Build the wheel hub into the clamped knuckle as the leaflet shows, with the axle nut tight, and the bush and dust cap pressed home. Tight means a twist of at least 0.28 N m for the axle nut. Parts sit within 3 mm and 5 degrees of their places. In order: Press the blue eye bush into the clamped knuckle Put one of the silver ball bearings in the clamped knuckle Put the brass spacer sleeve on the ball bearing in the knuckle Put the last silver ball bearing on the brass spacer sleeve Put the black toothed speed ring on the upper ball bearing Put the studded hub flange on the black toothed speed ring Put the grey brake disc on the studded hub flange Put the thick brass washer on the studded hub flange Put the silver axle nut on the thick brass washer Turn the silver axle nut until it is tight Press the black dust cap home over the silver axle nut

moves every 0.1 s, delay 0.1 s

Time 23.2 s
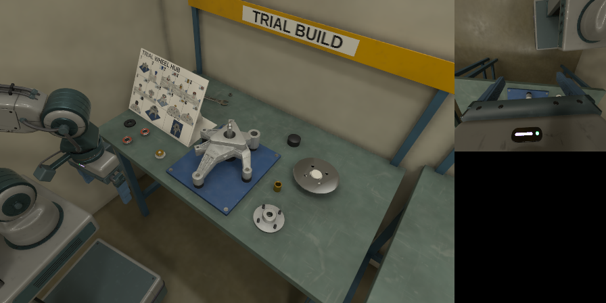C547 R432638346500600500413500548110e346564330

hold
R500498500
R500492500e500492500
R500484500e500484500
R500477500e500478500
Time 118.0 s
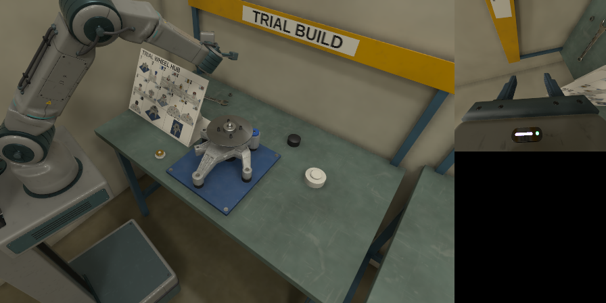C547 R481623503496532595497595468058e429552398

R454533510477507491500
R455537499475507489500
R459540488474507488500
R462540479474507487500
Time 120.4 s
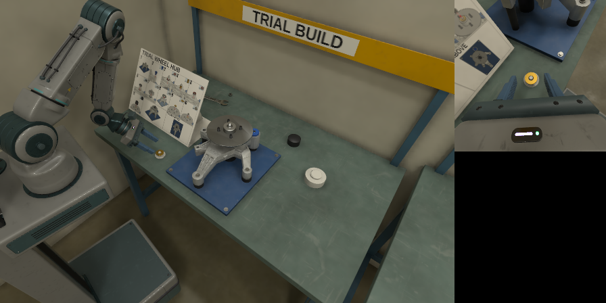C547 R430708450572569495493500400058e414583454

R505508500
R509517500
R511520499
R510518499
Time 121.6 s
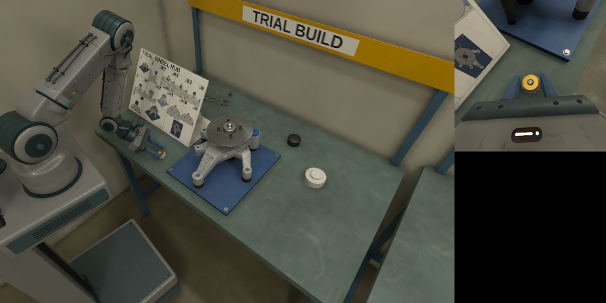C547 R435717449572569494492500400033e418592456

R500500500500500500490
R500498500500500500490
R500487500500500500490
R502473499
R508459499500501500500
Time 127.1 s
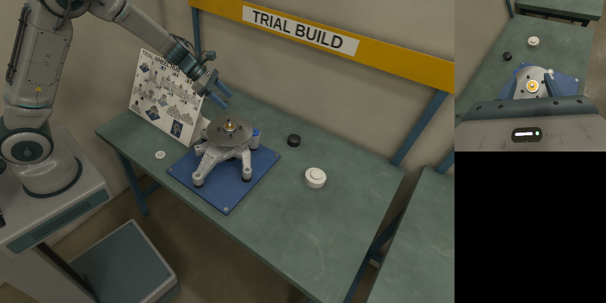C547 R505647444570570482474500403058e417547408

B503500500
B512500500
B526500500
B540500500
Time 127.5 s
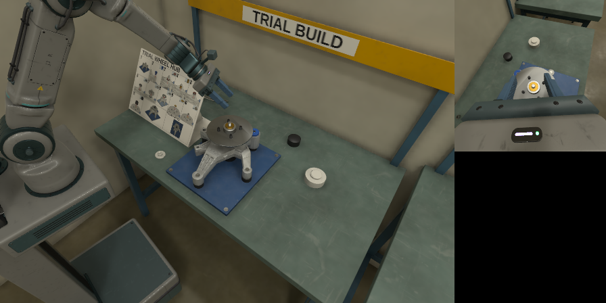C547 R508647447570569482474501403058e421547411

B552500500
B560500500
B565500500
B567500500
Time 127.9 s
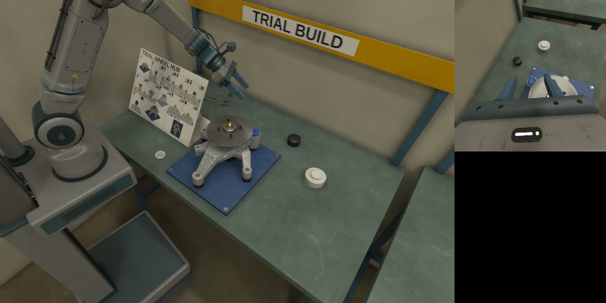C547 R525647462570569482474500403058e438547427

B565500500
B560500500
B552500501
B541500501
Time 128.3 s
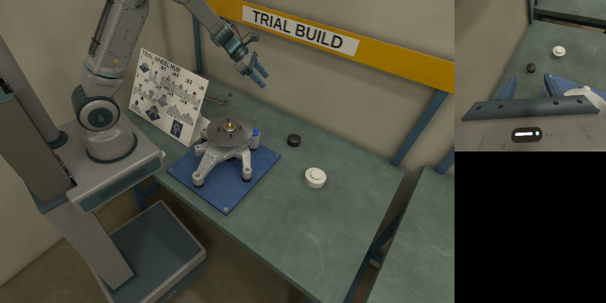C547 R544647479570570482474500403058e456547443

B528500500
B513500500
hold
hold
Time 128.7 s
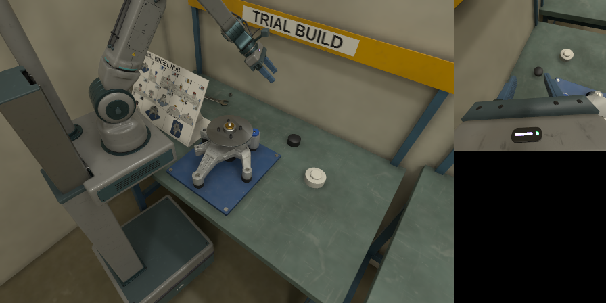C547 R549647484570570482474500403058e462547448

hold
hold
hold
hold
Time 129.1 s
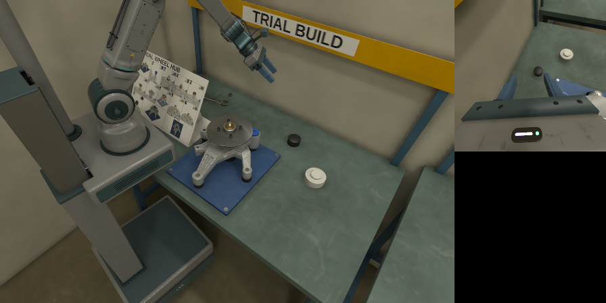C547 R549647484570569482475500403058e462547448

R499509501503507502485
R498519502507514504500
R496530505510523506500
R493536507512528507500
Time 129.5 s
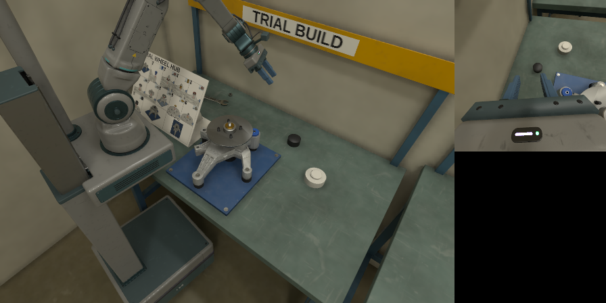C547 R548654485563574476457507410043e466551451

R490541511514532508500
R487542515514533507500
R484543521514534506500
R482542527513534505500
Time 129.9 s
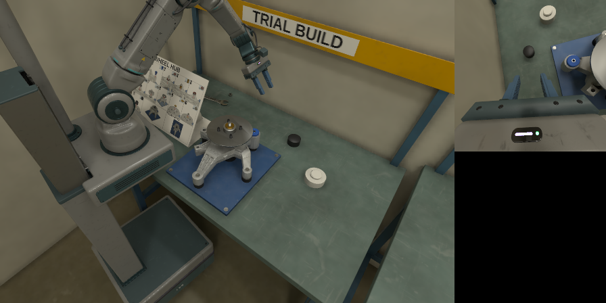C547 R542673492539586467417517446043e476563459

R481541532513533505500
R480539536513532504500
R479536540513530503500
R478533543512528503500
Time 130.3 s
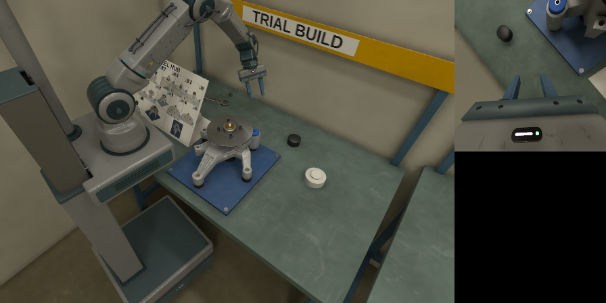C547 R534688508520593470402518490043e481576469

R478530546512525503500e507530518
R478528547512523503500e505529518
R478526548511520502500e501527518
R477524549511518502500
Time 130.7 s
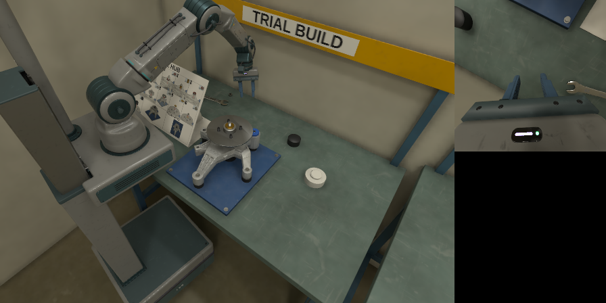C547 R526699524510597479403514521043e483588477

R475522549511517502500
R475520548511516503500
R475518547510513503500
R476516544509511503500
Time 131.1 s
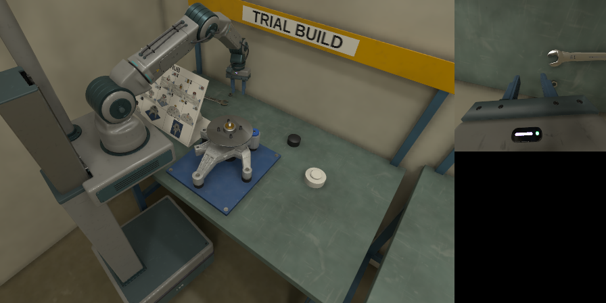C547 R516707544503600492410506543043e481598485

R480512534508508502500
R486508523506506502500
R494504511503503501500
hold
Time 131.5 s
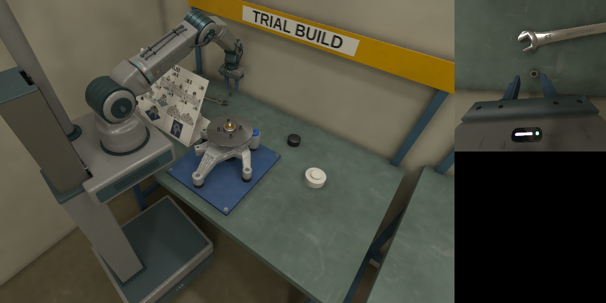C547 R510711555500600500414500551043e479603488

hold
R500499499
R500501500
R499508500500499500500
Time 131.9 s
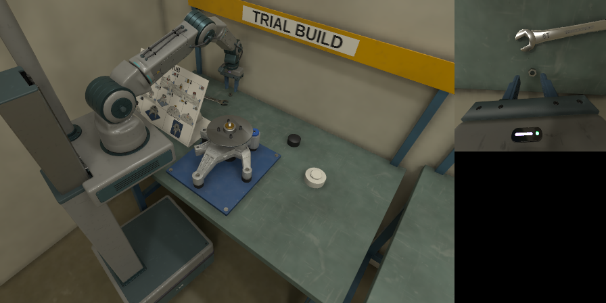C547 R510711555500600500414500551043e479603488

R497516501500497500500
R497519501500497500500
R497517501500497500500
R499512500
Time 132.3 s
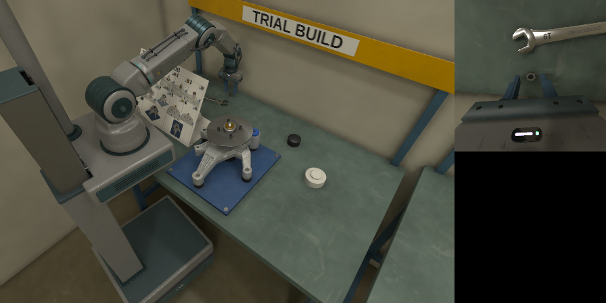C547 R509718555500600500412500548043e479608490

R500508500
hold
hold
hold
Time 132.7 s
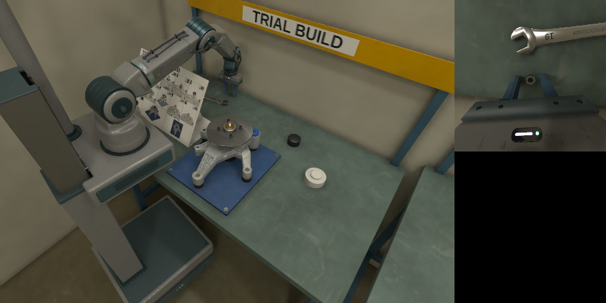C547 R509720555500600500412500548043e479610490

R500500499500500500460
R500500499500500500460
R500500500500500500472
hold
R500493500
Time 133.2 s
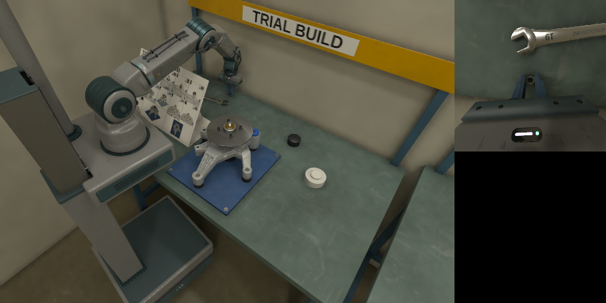C547 R509720555500600500412500548018e479610490

R500481498
R505469491501497500500
R513463479501492501500
R519463466502487501500
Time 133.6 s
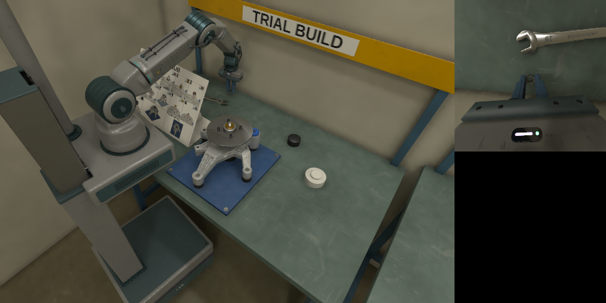C547 R511709552500600501410499543018e480600486

R522466458502485502500e521464458
R520468455502484501500
R518469453502484501500
R514470452502483501500
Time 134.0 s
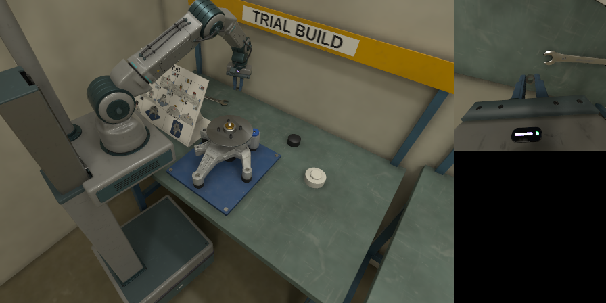C547 R520695531498600504402497520018e487585468

R511471450502483500500
R508472448502483499500
R505473447502483499500
R501474446501483499500
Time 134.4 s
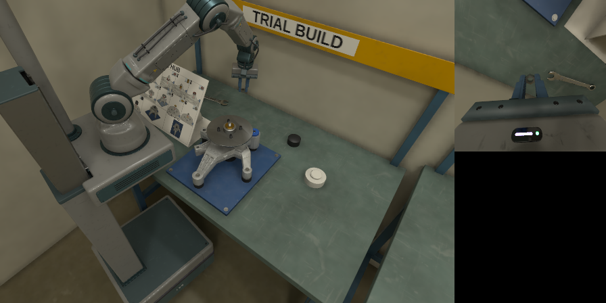C547 R523685513498600507400498498018e489571449

R498476446500483499500
R493478445500483499500
R490480445499483499500e485474455
R487482445499484498500
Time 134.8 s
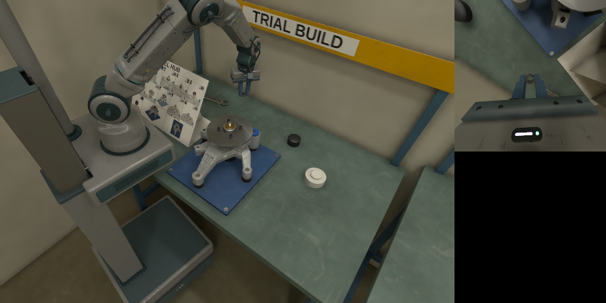C547 R521675490498600507403500474018e483560431

R483484445499484498500
R479486446498483499500
R476487447497483499500
R474490449497484499500
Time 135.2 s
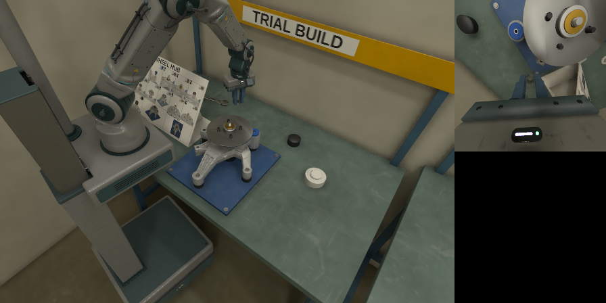C547 R511669466500600504413502450018e472549417

R472492451497485499500
R475494458497487500500
R481496469497490500500
R489498482498494501500
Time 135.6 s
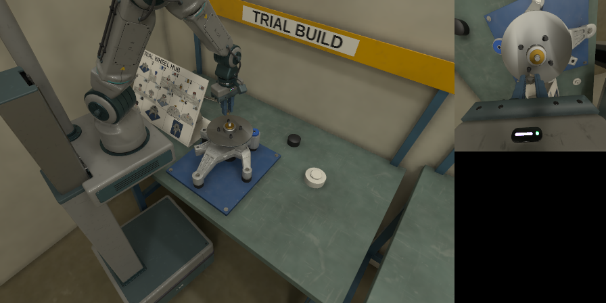C547 R502666451500600501422501437018e460542410

R495499493
hold
hold
R507501493
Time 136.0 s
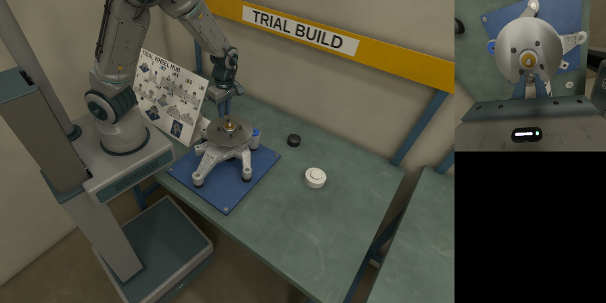C547 R501666450500600500424500435018e459542409

R513503486
R515505484
R511506488e508506490
R506506494500500499500
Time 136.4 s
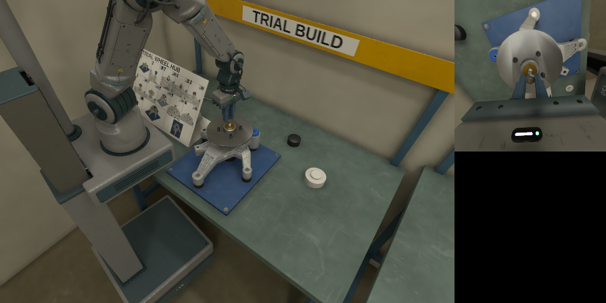C547 R506668444499600500424500435018e461544405

R502506498
R500505500
R500504501
R500502500
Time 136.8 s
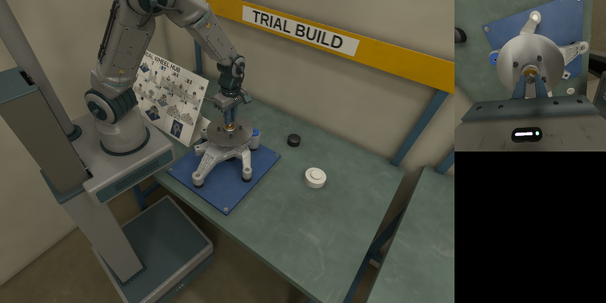C547 R507670444500600500424500436018e463545405

hold
hold
R500500500500506500500
R500501500500517500500
R500501500500530500500
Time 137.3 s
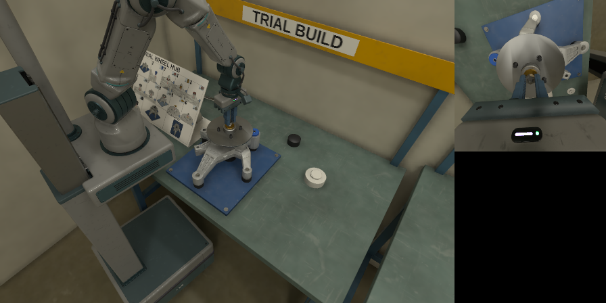C547 R507670444500600500420500440018e463545406

R499501500500541500500
R500501500500547499500
R500501501500549500500
R501501501500550500500
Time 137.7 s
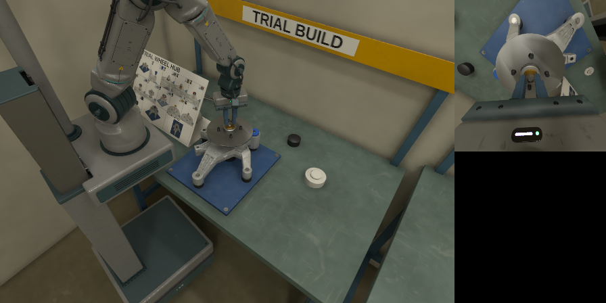C547 R506671443500600500400500502018e461543413

R501502501500550500500
R501502501500550500500
R501502501500550500500
R502502500500550500500
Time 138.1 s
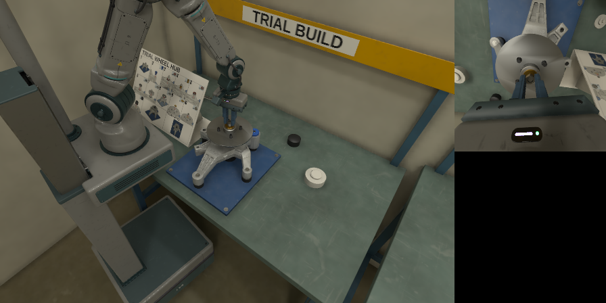C547 R506671444500600500420500560018e460542419

R502502500500549500500
R502501500500549500500
R502501500500550500500
R502502500500550500500
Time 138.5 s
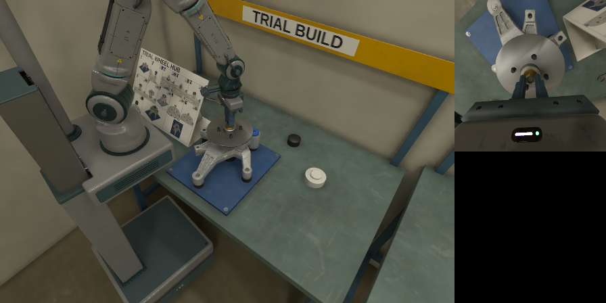C547 R506671444500600500477500597018e458541424

R502502500500550500500
R502501499500550500500
R502501499500550500500
R502502499499550500500
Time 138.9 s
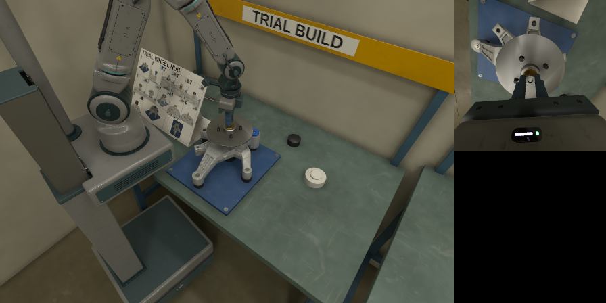C547 R506671444500600500545500589018e457541429

R502502499499550500500
R502502499499550500500
R501502498499550500500
R501502498499549500500
